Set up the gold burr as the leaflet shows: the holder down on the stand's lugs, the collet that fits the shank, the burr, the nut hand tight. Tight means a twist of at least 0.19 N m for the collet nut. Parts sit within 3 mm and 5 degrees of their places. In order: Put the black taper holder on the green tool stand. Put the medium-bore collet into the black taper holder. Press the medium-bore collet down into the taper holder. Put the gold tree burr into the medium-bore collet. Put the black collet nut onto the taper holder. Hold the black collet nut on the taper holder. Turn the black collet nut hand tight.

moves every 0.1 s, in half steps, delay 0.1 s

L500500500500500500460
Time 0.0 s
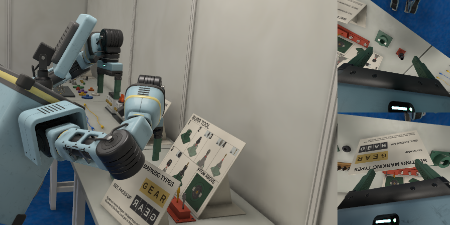C512 R490600553500600500436500577110e479577484 L448570627500600500436500576110e404550680

L501502502500500500460
L502504506500498500460e493494505
L504508512500496500462e485488510
L504512517500496500500e480486514
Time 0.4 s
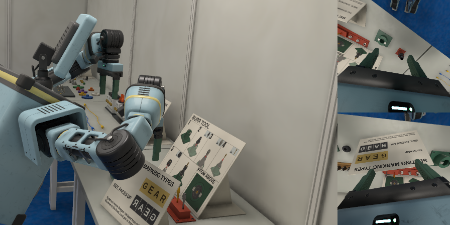C512 R490600553500600500436500577110e479577484 L448570628500600500435500576072e403550680

L507520524500494500500e478488518
L509526530500492500500e476490522
L511530536500490500500e476492524
L511534544500488500500e480500527
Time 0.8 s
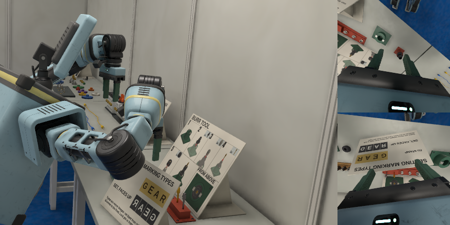C512 R490600553500600500436500577110e479577484 L450575634500600500431500572055e399547684

L513538550500486500500
L515542553500484500500
L516544555500484500500
L519546558500484500500
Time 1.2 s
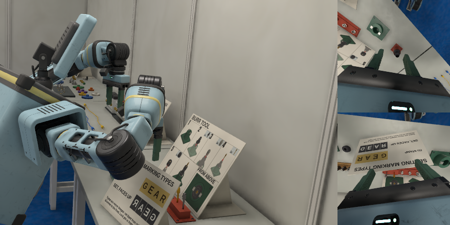C512 R490600553500600500436500577110e479577484 L453584645500600500423500564055e395550691

L518548561500482500500
L518550561500482500500
L517554556502484499500
L516558550500484497500
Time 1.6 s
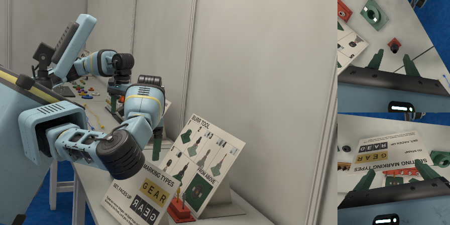C512 R490600553500600500436500577110e479577484 L457595658499600500416500554055e393556697

L511560544500484500500
L509562538500484500500e491524519
L508562529500484500500
L505558521500486500500
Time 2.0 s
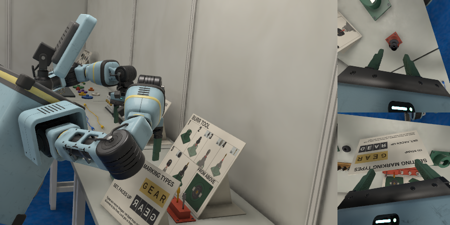C512 R490600554500600500436500577110e479577484 L459609668500600500410500543055e392563702

L505554514500488500500
L503550508502490499500
L500542503502492499500
L500534500500492500500
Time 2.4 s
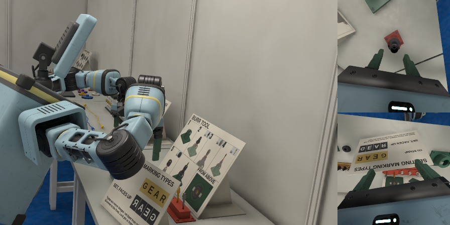C512 R490600554500600500436500577110e479577484 L460620670500600500406500535055e391569705

L500524500500494500500
L502514499
L500506500500498500500
hold
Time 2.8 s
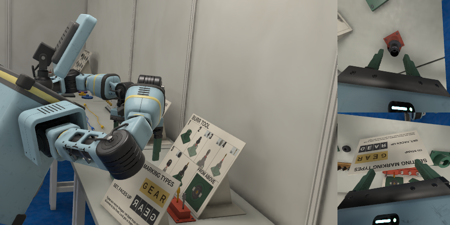C512 R490600553500600500436500577110e479577484 L460625670500600500405500531055e391572705

hold
hold
L501504502
L501508502
L500512500
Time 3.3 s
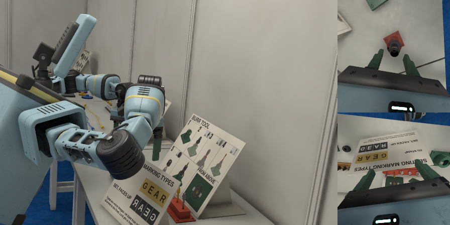C512 R490600553500600500436500577110e479577484 L460626670500600500405500531055e391572705

L498518501
L498522501
L498524501
L498526501
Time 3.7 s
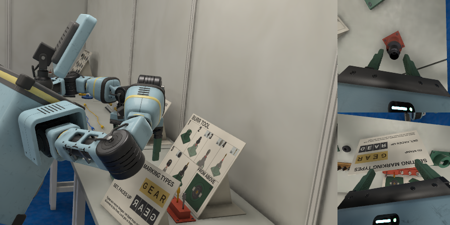C512 R490600553500600500436500577110e479577484 L460630670500600500405500531055e392574706

L500526500
L500524500
L500520500
L500514500
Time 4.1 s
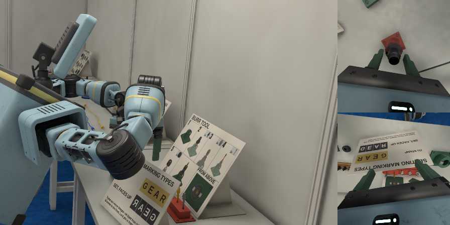C512 R490600553500600500436500577110e479577484 L460635671500600500405500531055e392577706

L500508500
L500504500
hold
hold
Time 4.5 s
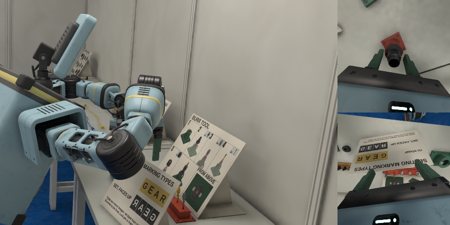C512 R490600553500600500436500577110e479577484 L460637671500600500405500531055e392578707

L500500500500500500460
L500500500500500500460
L500500500500500500460
L500500500500500500464
hold
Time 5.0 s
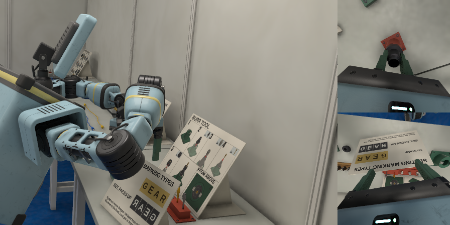C512 R490600553500600500436500577110e479577484 L460637671500600500405500531032e392578707

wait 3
L500498500
L500494500
L500488500
L502480499
L502474499
L500466500
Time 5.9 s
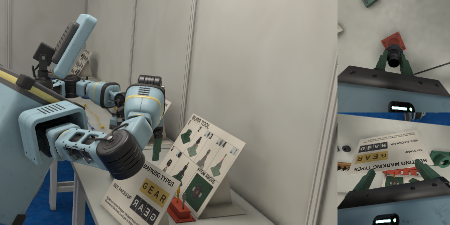C512 R490600554500600500436500577110e479577484 L460635671500600500405500531032e392577707

L500462500
L500460500e499478496
L500458500e497472495
L500452500
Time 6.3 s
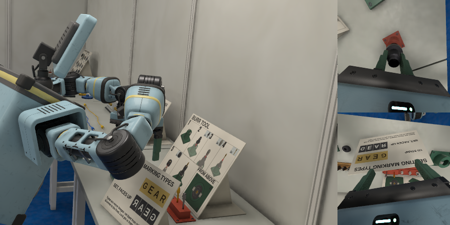C512 R490600554500600500436500577110e479577484 L460628671500600500405500531032e391574706

L499450496500506500500
L502448489499514498500
L507454478500518500500
L509462464500522500500
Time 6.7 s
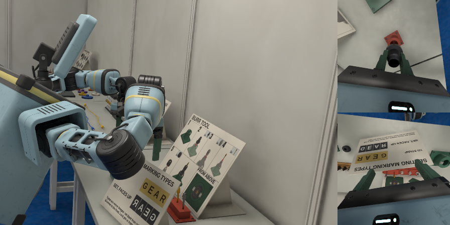C512 R490600554500600500436500577110e479577484 L460617670500600500407500536032e391568704

L510476452500526500500
L511488446500528500500
L513494442500530500500
L514498439500534500500
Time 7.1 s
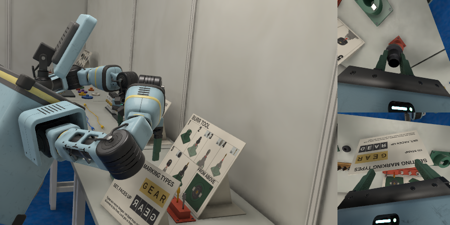C512 R490600553500600500436500577110e479577484 L462612660500600500415500553032e396566699

L512498440500536500500
L511498443500534500500
L511496443500532500500
L513496445500532500500e525496466
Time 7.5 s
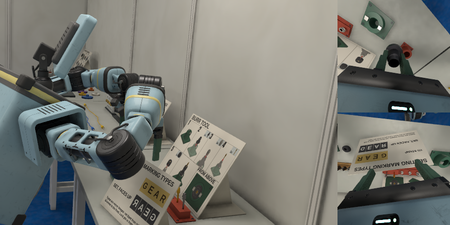C512 R490600553500600500436500577110e479577484 L465612647500600500432500573032e403566692

L514498446500528500500e524494464
L510500449500524500500
L510500452500522500500
L511500456499520498500
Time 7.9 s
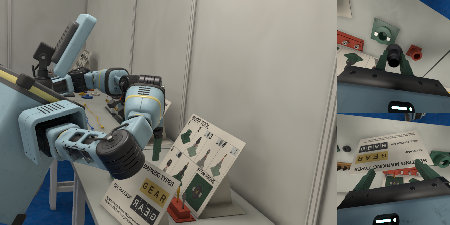C512 R490600553500600500436500577110e479577484 L468612635500600500449499586032e409566684

L510506461499516498500
L507510468500510500500
L504514475500508500500
L503518483
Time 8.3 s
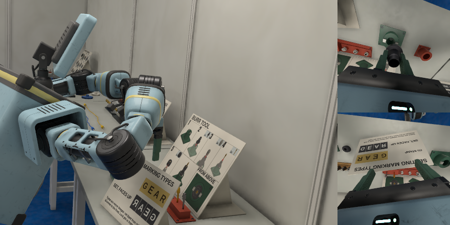C512 R490600553500600500436500577110e479577484 L470614626500600500460500592032e413567678

L501516492500502500500
L501514494
L500510497
L500504500
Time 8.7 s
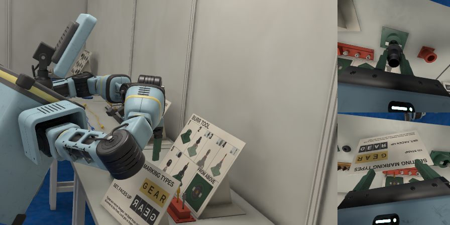C512 R490600554500600500436500577110e479577484 L471618624500600500462500593032e414569676

hold
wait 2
L500498500
L500500500
L500502500
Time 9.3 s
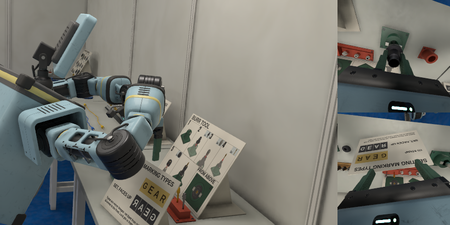C512 R490600553500600500436500577110e479577484 L471619624500600500462500593032e414570676

L499504498
L499506498
L500508500
L500508500
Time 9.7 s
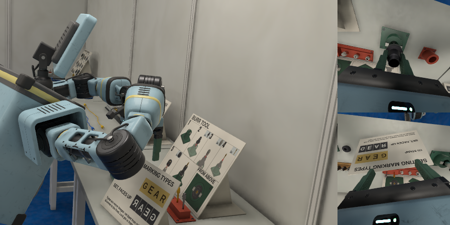C512 R490600553500600500436500577110e479577484 L471621624500600500462500593032e415571677

L500508500
L500508500
L498508501
L498508501
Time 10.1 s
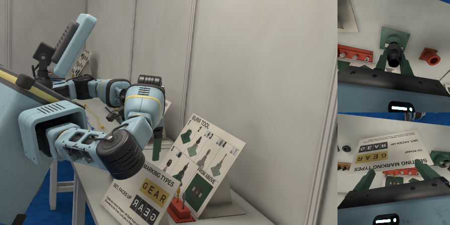C512 R490600553500600500436500577110e479577484 L471623624500600500462500593032e415572677

L500508500
L500508500
L499508498
L499508498
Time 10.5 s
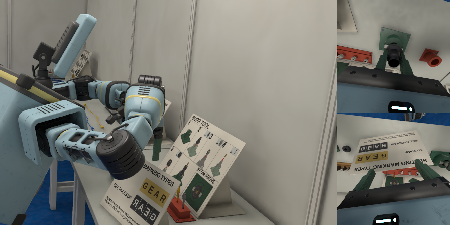C512 R490600553500600500436500577110e479577484 L471625624500600500462500593032e415573677

L500508500
L500508500
L500508500
L500510500
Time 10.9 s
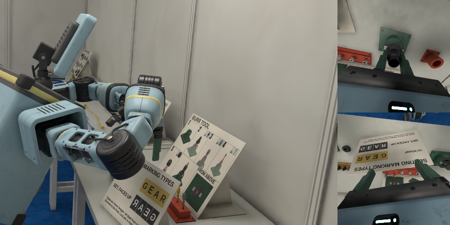C512 R490600553500600500436500577110e479577484 L471628624500600500462500593032e415575677

L500510500
L500508500
L500506500
L499506498
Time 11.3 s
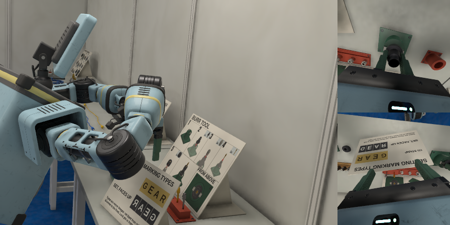C512 R490600553500600500436500577110e479577484 L471631624500600500462500593032e415576678

L499508498
L500508500
L500508500
L500506500
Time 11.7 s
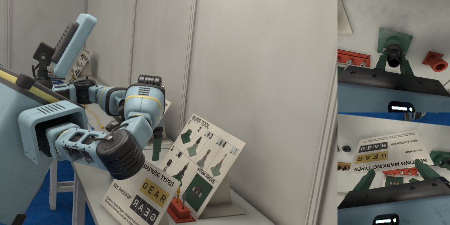C512 R490600553500600500436500577110e479577484 L471633623500600500462500593032e415577678

L500504500
L500502500
hold
hold
L500498500
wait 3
L500500500500500500523
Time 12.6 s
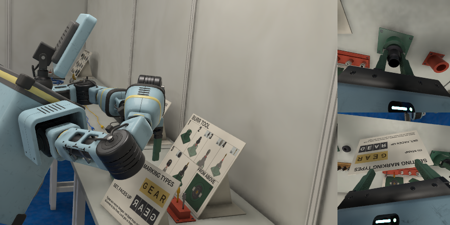C512 R490600553500600500436500577110e479577484 L471634623500600500462500593032e416578678

hold
hold
hold
hold
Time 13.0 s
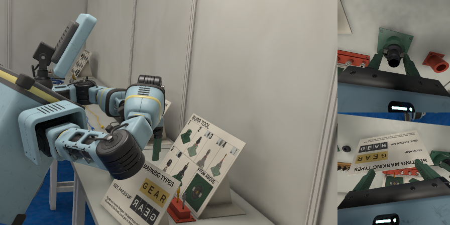C512 R490600553500600500436500577110e479577484 L471634623500600500462500593055e416578678

hold
L500498500
L498496501
L498484501
L500472500
L500462500
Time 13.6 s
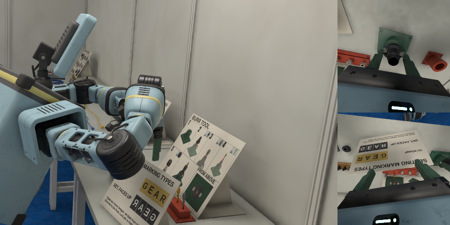C512 R490600553500600500436500577110e479577484 L471631624500600500462500593055e415577678

L500454500
L498446501
L498438501
L497430507
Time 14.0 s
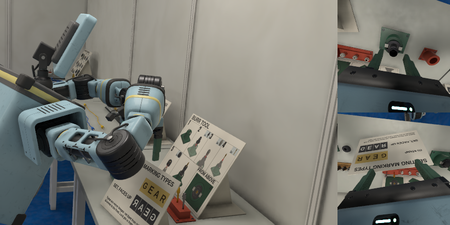C512 R490600553500600500436500577110e479577484 L470621624500600500462500593055e415572677

L495426513
L491424526
L488424538497500500500
L481430550494500499500
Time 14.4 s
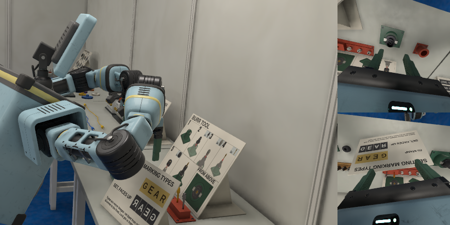C512 R490600553500600500436500577110e479577484 L469604628500600500462500593055e412564677

L478436559494500499500
L477440568495500496500e455464544
L475442569493500497500e445456543
L473442570493500497500
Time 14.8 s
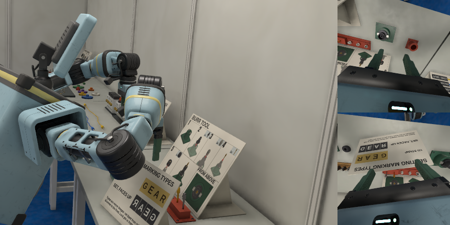C512 R490600553500600500436500577110e479577484 L464590642503600495462505593055e404558686

L475442569493500497500
L475444566493500497500
L477446565494500499500e460478523
L476450560494500499500e455468517
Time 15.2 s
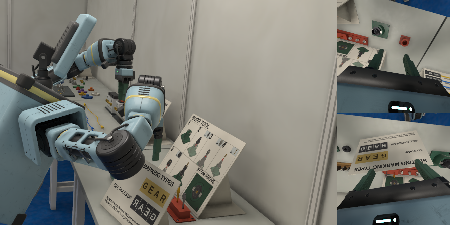C512 R490600554500600500436500577110e479577484 L458577657505599490463511592055e394553695

L479452557496500498500e461476515
L481456553496500498500e474484511
L483460549
L485466542497500500500
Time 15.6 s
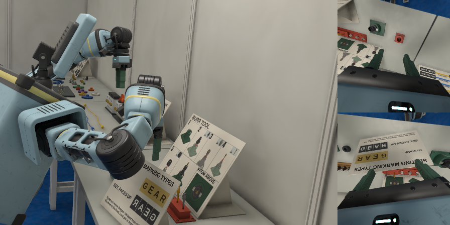C512 R490600553500600500436500577110e479577484 L454567669506599486463515592055e386548698

L487470534
L489478530
L493482525500500500500
L494486516
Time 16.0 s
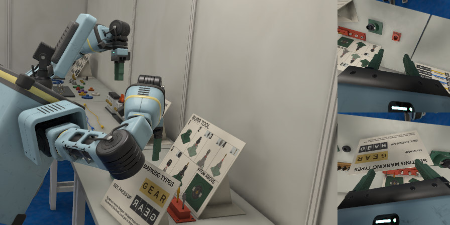C512 R490600553500600500436500577110e479577484 L451561676506599485463516592055e383546699

L497492510
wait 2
L500500500
hold
R500500500500500500460
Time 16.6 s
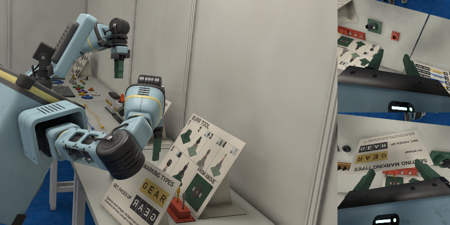C512 R490600553500600500436500577110e479577484 L450559678506599485463516592055e382545699

R502500503500500500460
R503500508500500500460
R508500514500500500460
R512500521500502500461
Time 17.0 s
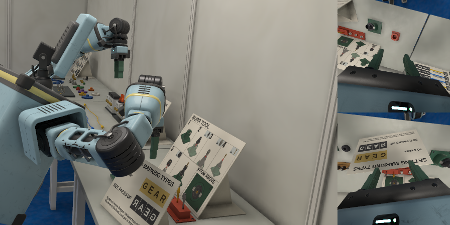C512 R491600555500600500436500577071e479575484 L450559678506599485463516592055e382545699

R516500530
R519500538500502500500
R522498546500504500500
R524498549502504499500
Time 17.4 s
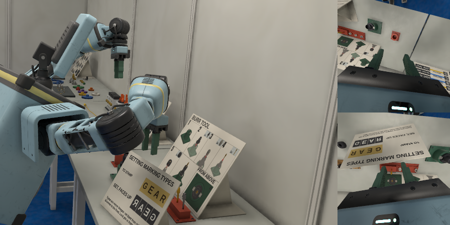C512 R495600562500600499437500578040e478563488 L450559678506599485463516592055e382545699

R528500554502504499500
R530500557502506499500
R532502563500508500500
R534506566500508500500
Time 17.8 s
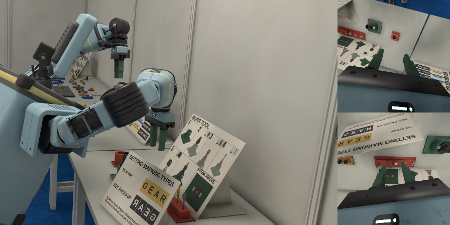C512 R501600574500600499440500580040e479549498 L450559678506599485463516592055e382545699

R535516568502508499500
R533526565503508500500
R530542557503508500500
R525556546502506499500
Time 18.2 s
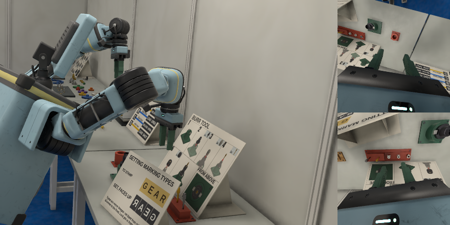C512 R508604589499600500445500584040e483541514 L450559678506599485463516592055e382545699

R517564532502506499500
R510570522502506499500
R505572511
R502568503500504500500
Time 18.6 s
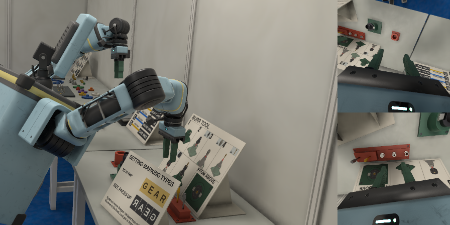C512 R512619595500600500449500586040e488542524 L450559678506599485463516592055e382545699

R500562500
R500558500
R500550500
R500542500
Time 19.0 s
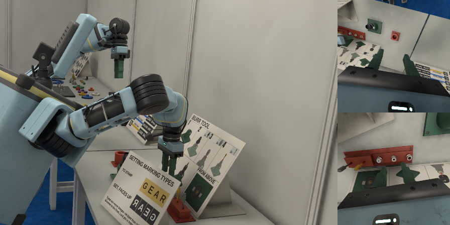C512 R512632596500600500450500587040e492546527 L450559678506599485463516592055e382545699

R500534500
R500528500
R500520500
R500512500
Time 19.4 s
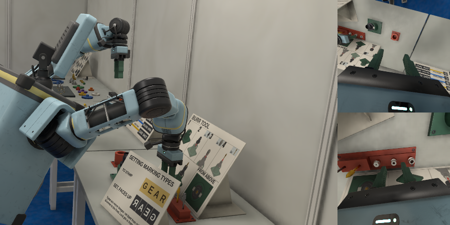C512 R512640596500600500450500587040e494549529 L450559678506599485463516592055e382545699

R500504500
hold
hold
R500502500
R500506500
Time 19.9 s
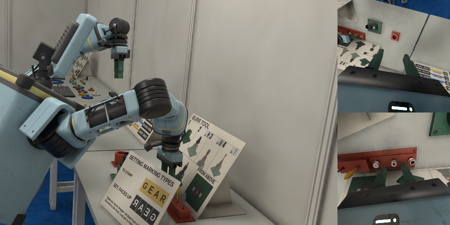C512 R512641596500600500450500587040e494549530 L450559678506599485463516592055e382545699

R500512500
R500516500
R500518500
R498520501
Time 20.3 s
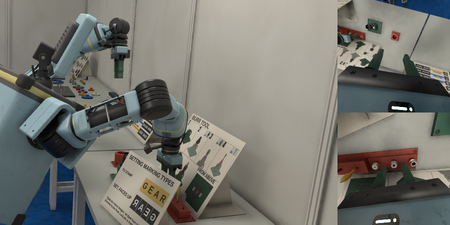C512 R512643596500600500450500587040e495550530 L450559678506599485463516592055e382545699

R498520501
R500516500
R502512499
R502508499
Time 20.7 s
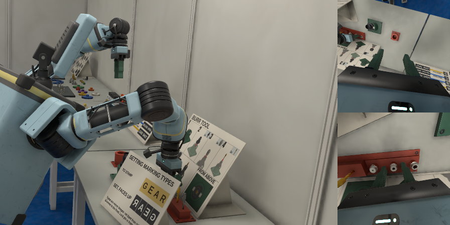C512 R512647596500600500450500587040e496552532 L450559678506599485463516592055e382545699

R500504500
hold
hold
R500500500502500499460
hold
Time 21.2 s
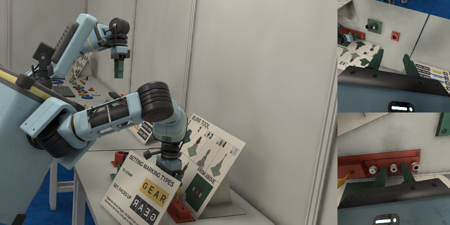C512 R512648596500600500450500587040e496552532 L450559678506599485463516592055e382545699

hold
hold
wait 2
R500496500
R500494500
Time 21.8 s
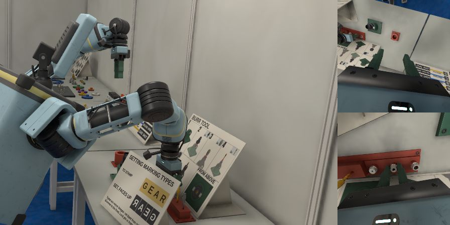C512 R512648596500600501450500587020e496552532 L450559678506599485463516592055e382545699

R500490500
R500484500
R500478500
R498472501
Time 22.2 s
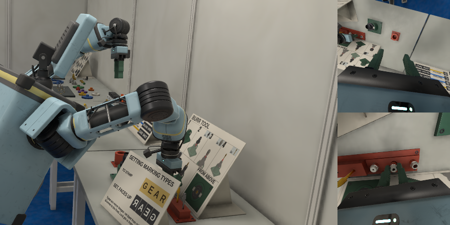C512 R512646596500600501450500587020e496551531 L450559678506599485463516592055e382545699

R498466501
R496462501
R494458502
R492456506
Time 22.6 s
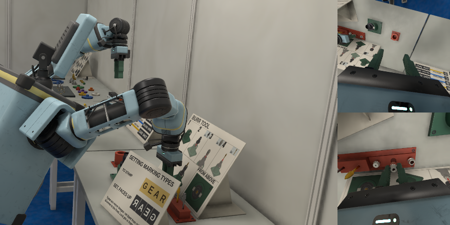C512 R511639596500600501450500587020e494549529 L450559678506599485463516592055e382545699

R485454510498500501500
R480454514
R475454517
R472454519e492488503
